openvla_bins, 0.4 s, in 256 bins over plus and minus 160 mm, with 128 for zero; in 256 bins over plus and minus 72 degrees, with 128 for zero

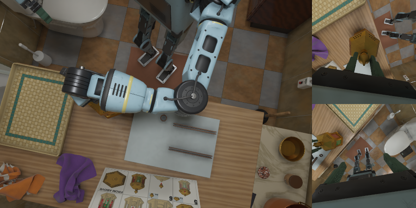R -359 -288 638, 0 12 99, -73 -68 8, 110. L -212 -33 796, 0 12 99, 76 -64 8, 35. Base. Camera 1028, 0 -12 -99

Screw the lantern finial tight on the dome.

128 128 128 128 128 128 255 128 128 128 128 128 128 74 128 128 128
